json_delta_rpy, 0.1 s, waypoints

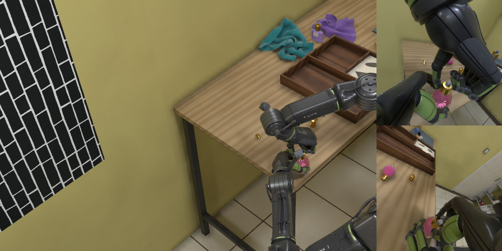R 479 28 79, 0 0 -100, -38 -93 0, 17, tips 15 24 125, 16 69 126, 7 43 74, -9 40 66, -21 39 59. L 478 35 34, -13 -78 -62, -99 17 0, 49, tips 16 -14 124, 24 -77 125, 6 -79 125, -10 -43 56, -22 -42 51. Base. Camera -341 1044 1484, 59 -42 -69, -66 -74 -12

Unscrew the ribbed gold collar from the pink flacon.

{"right": {"position": {"x": 0.1, "y": 0.3, "z": 0.6}, "rotation": {"roll": -0.1, "pitch": 0.0, "yaw": -11.8}, "thumb": {"thumb_x": -0.1, "thumb_y": 0.1, "thumb_z": 0.0}, "index": {"index_x": 0.0, "index_y": -0.1, "index_z": 0.0}, "middle": {"middle_x": 0.0, "middle_y": 0.1, "middle_z": -0.3}, "ring": {"ring_x": 0.0, "ring_y": 0.0, "ring_z": 0.1}, "little": {"little_x": 0.4, "little_y": -0.2, "little_z": 0.0}}, "left": {"position": {"x": -0.5, "y": -0.3, "z": 0.2}, "grip": 0.36, "thumb": {"thumb_x": 2.7, "thumb_y": -29.0, "thumb_z": -6.1}, "index": {"index_x": -1.0, "index_y": 13.0, "index_z": -2.0}, "middle": {"middle_x": -0.6, "middle_y": 14.9, "middle_z": -3.8}, "ring": {"ring_x": -0.1, "ring_y": -0.2, "ring_z": -0.2}, "little": {"little_x": 0.7, "little_y": 0.8, "little_z": 0.8}}, "base": {"forward": 0.6, "left": 0.6, "turn_left": 0.0}}
